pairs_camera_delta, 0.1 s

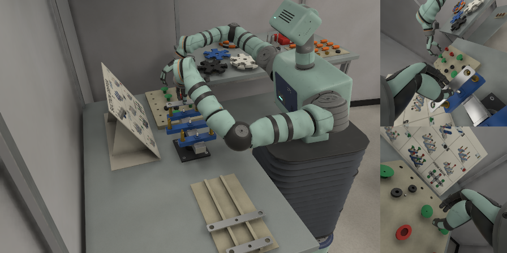R -97 -216 1436, 3 81 58, -95 20 -23, 27, tips 13 20 104, 18 60 106, 3 59 105. L -28 -105 1153, 3 80 60, 29 57 -77, 12, tips 14 -25 104, 18 -50 105, 3 -51 105. Base. Camera 750, -3 -81 -58

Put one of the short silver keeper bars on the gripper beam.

R: position x=+0 y=+0 z=+0 rotation rx=+0.1 ry=+0.0 rz=+0.0 grip=-1 thumb thumb_x=+0 thumb_y=+0 thumb_z=+0 middle middle_x=+0 middle_y=+0 middle_z=+0 | L: position x=+0 y=+0 z=+1 rotation rx=-0.8 ry=+0.2 rz=-0.2 grip=-12 thumb thumb_x=+3 thumb_y=-18 thumb_z=-6 index index_x=-1 index_y=+8 index_z=-3 middle middle_x=+0 middle_y=+4 middle_z=-1 | base forward=+0 left=+0 turn_left=+0.0
